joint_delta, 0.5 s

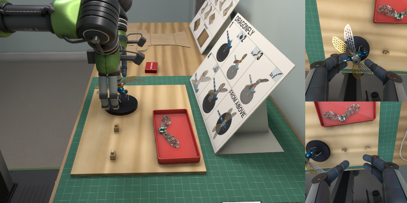R joints 10 5 87 40 -98 83, 490 -226 159, 0 0 -100, -1 -100 0, 32, tips 0 -25 145, 12 24 147, -12 24 147. L joints -24 13 70 39 -71 102, 497 -39 123, 0 0 -100, -6 -100 0, 39, tips 0 28 145, 12 -28 146, -12 -28 147. Torso joints 841. Base. Camera 569 -835 544, 3 84 -54, 100 -4 0

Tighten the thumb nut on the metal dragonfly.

R500500500500500500501t500500500i500500500m500501500 L452436583288730991501t500500500i500500500m500500500 B500500500
